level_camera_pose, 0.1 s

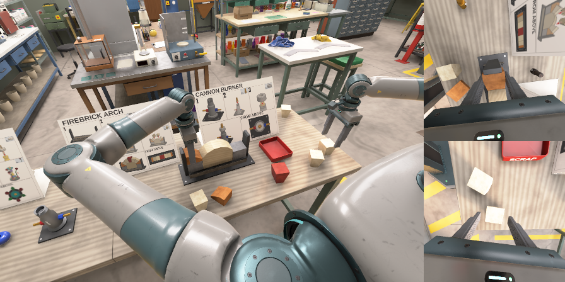R 523 609 661, 0 100 0, -18 0 98, 80. L -111 582 553, 0 100 1, -34 0 94, 56. Base. Camera 693, -3 68 74, 100 4 0
R631652415500600500482500598080 L472646388500600501466500594056 B500500500

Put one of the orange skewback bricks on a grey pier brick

L472646388500600500466500594045
